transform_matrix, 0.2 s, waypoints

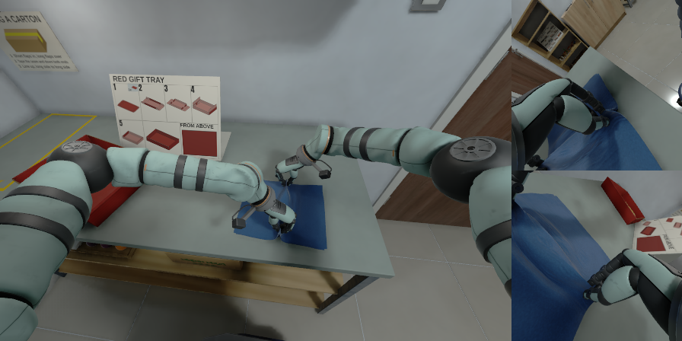R 598 -14 809, 0 0 -100, 0 100 0, 1, tips 12 27 105, 17 41 105, 2 40 106. L 433 -10 810, -1 1 -100, 0 100 1, 0, tips 13 -30 104, 18 -43 104, 2 -40 106. Base. Head 8 36. Camera 179 12 1313, 67 11 -73, 14 -99 -3
right matrix: -1.000 0.003 -0.003 0.598 0.003 1.000 0.003 -0.014 0.003 0.003 -1.000 0.809; gripper: 0.001; thumb: 0.012 0.027 0.105; index: 0.017 0.041 0.105; middle: 0.002 0.040 0.106
left matrix: -1.000 0.000 -0.005 0.433 0.000 1.000 0.006 -0.010 0.005 0.006 -1.000 0.810; gripper: 0.000; thumb: 0.013 -0.030 0.104; index: 0.018 -0.043 0.104; middle: 0.002 -0.040 0.106
base: 0.000 0.000 0.000
head: 0.138 0.629

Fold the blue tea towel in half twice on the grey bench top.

right matrix: -1.000 0.000 0.004 0.597 0.000 1.000 0.006 -0.009 -0.004 0.006 -1.000 0.853; gripper: 0.000; thumb: 0.014 0.050 0.096; index: 0.016 0.027 0.098; middle: 0.004 0.033 0.101
left matrix: -1.000 0.000 0.002 0.434 0.000 1.000 0.001 -0.012 -0.002 0.001 -1.000 0.853; thumb: 0.015 -0.049 0.097; index: 0.017 -0.035 0.100; middle: 0.004 -0.032 0.102
base: 0.000 0.000 0.001
head: 0.131 0.629
